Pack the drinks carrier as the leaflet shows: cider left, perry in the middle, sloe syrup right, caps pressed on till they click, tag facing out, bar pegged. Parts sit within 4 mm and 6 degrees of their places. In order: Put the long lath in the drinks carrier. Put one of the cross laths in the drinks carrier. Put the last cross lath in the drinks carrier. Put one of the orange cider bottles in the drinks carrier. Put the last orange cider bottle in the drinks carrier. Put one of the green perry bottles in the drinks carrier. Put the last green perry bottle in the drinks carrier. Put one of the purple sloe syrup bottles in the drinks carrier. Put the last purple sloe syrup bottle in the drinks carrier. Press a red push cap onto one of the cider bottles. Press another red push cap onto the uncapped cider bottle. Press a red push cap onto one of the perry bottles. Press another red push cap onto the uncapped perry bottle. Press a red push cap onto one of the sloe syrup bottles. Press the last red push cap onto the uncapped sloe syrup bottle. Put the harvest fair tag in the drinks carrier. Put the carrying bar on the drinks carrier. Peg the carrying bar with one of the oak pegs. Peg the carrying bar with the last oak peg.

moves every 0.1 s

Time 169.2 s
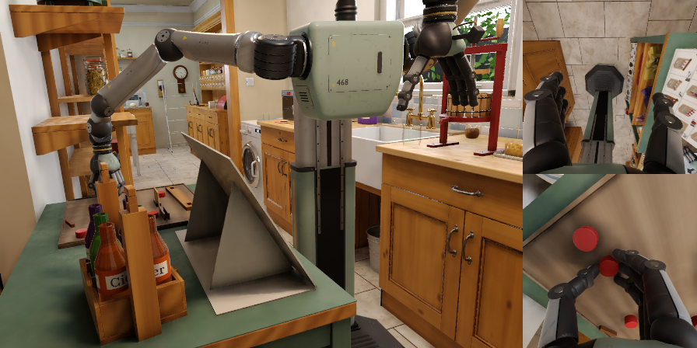C514 R366588557500600500600500496025t500476646i523512647m500519648r477512647e430470561 L586515443501600501404501471126t500576645i523426647m500426647r477426647e640433494

Rt500512496
Rt500514495
Rt500515495
hold
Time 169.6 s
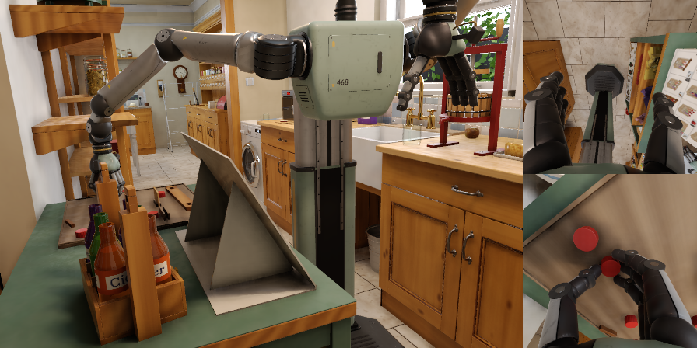C514 R366588557500600500600500496024t500480645i523512647m500521649r477512647e430470561 L586515443501600501404501471126t500576645i523426647m500426647r477426647e640433494

hold
R501495501
R501491501
R501487502
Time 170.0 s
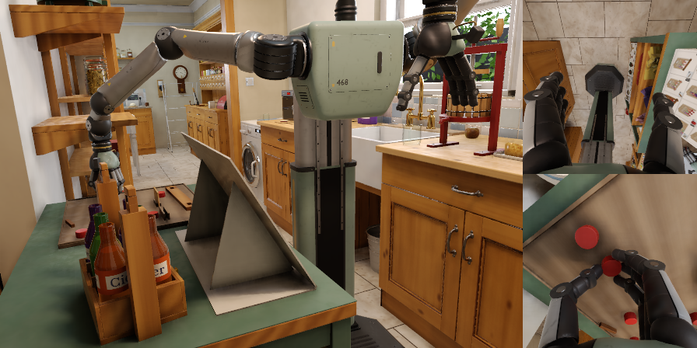C514 R366586557500600500600500496024t500481644i523512647m500523649r477512647e430468561 L586515443501600501404501471126t500576645i523426647m500426647r477426647e640433494

R501484502
R501486502
R501490502
R501495501
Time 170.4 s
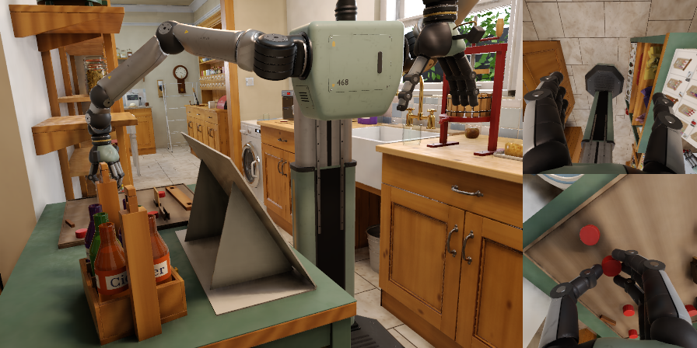C514 R367581557500600500600500496024t500481644i523512647m500523649r477512647e431464561 L586515443501600501404501471126t500576645i523426647m500426647r477426647e640433494

hold
R500499501
hold
R501498499
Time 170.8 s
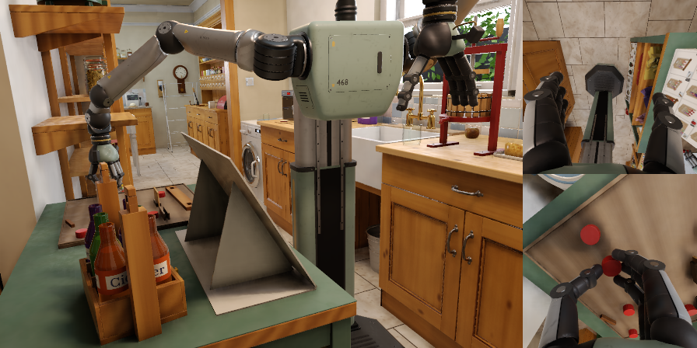C514 R366581557500600500600500496024t500481644i523512647m500523649r477512647e431464561 L586515443501600501404501471126t500576645i523426647m500426647r477426647e640433494

R503496488500499500500
R506493474500498500500e499495495
R509490461500497500500
R510487454500497500500
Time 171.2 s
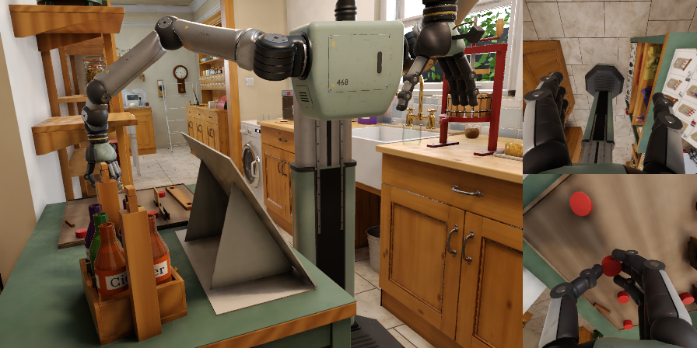C514 R369577544499600500600501499024t500481644i523512647m500523649r477512647e432461560 L586515443501600501404501471126t500576645i523426647m500426647r477426647e640433494

R511487450500497500500
R510487451500496500500
R510487451500496499500
R510487450500496499500
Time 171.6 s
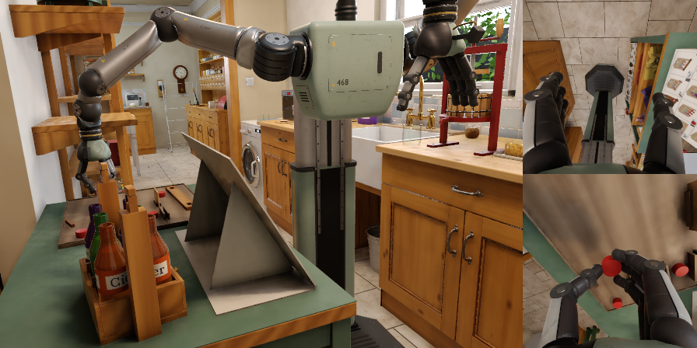C514 R374572522500600500600500505024t500481644i523512647m500523649r477512647e430456552 L586515443501600501404501471126t500576645i523426647m500426647r477426647e640433494

R510487450499496500500e494498480
R511487450499495500500e494500481
R510487451500495500500e494500478
R510487450500495500500
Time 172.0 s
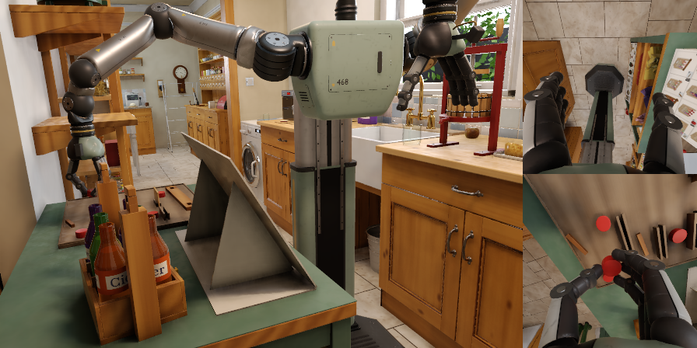C514 R379567499500600500599500512024t500481644i523512647m500523649r477512647e429454544 L586515443501600501404501471126t500576645i523426647m500426647r477426647e640433494

R510487450499495500500
R510487451499495500500
R511487451500495499500
R511487451500495499500
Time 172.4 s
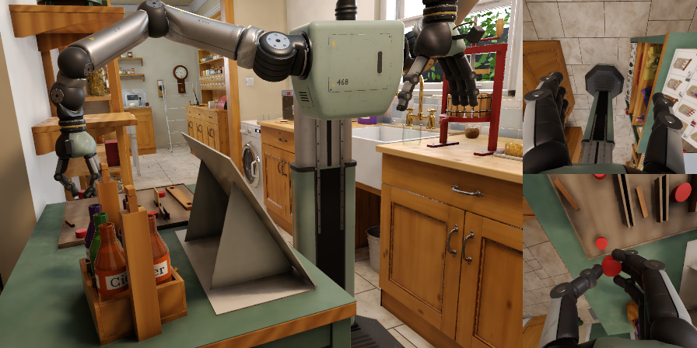C514 R384561477500600500598500520024t500481644i523512647m500523649r477512647e427455532 L586515443501600501404501471126t500576645i523426647m500426647r477426647e640433494

R510487451500495500500
R510487450500495500500
R510486450500495500500e497516463
R510487451500495501500
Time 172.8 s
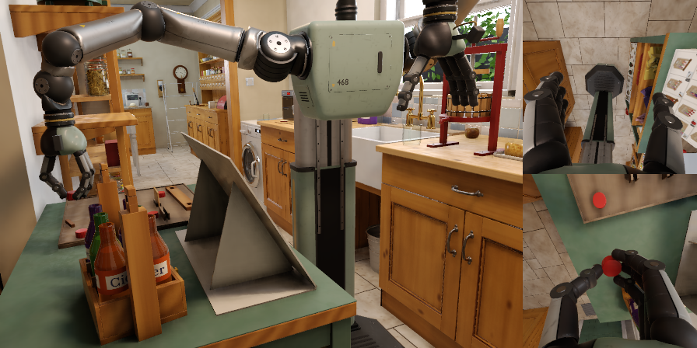C514 R389556454500600500596500528024t500481644i523512647m500523649r477512647e426459517 L586515443501600501404501471126t500576645i523426647m500426647r477426647e640433494

R509488457499496501500
R508489462499497500500
R507490467500497500500
R506494476500497500500
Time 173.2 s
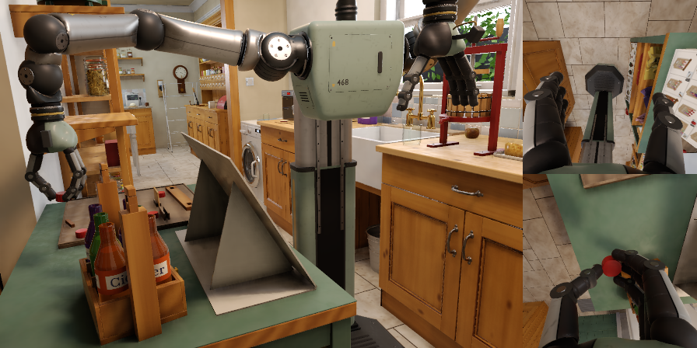C514 R392552438500600500595500533024t500481644i523512647m500523649r477512647e428465502 L586515443501600501404501471126t500576645i523426647m500426647r477426647e640433494

R505495482
R504494484499498500500
R504494485
R505494484500498500500
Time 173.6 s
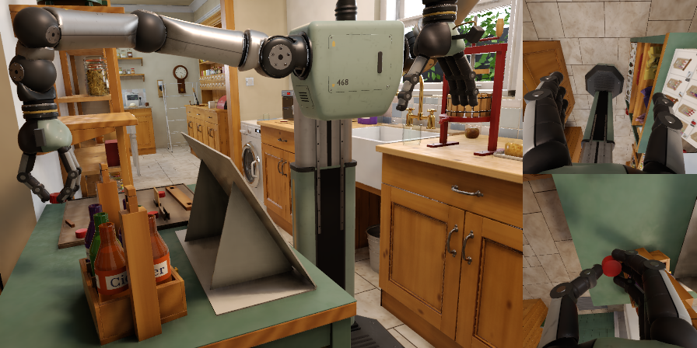C514 R393550430500600500594500535024t500481644i523512647m500523649r477512647e430468494 L586515443501600501404501471126t500576645i523426647m500426647r477426647e640433494

R507493479e517482472
R508492474499498501500e521479467
R508491471499497500500e524484465
R511489468499496500500
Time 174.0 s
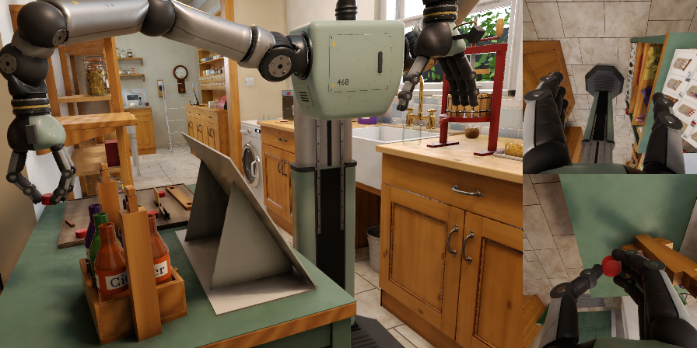C514 R397547417500600500592500538024t500481644i523512647m500523649r477512647e439460481 L586515443501600501404501471126t500576645i523426647m500426647r477426647e640433494

R518487462500495500500
R526486460500495500500
R533486461499496500500
R538485467499496500500
